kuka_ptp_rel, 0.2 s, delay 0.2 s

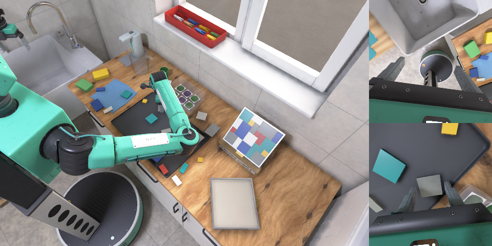R joints 64 39 -73 97 -110 92 -68, 595 -195 31, -1 -1 -100, 85 53 -1, 60. L joints 105 98 -79 123 -77 112 -116, 348 508 303, 0 0 -100, 59 -80 0, 110. Torso joints 694. Base. Camera -38 -731 1065, 48 29 -83, 52 -85 0

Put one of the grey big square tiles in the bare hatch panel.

R: PTP_REL {A1 -0.17, A2 -0.10, A3 -0.12, A4 -0.18, A5 -0.18, A6 -0.24, A7 -0.04}
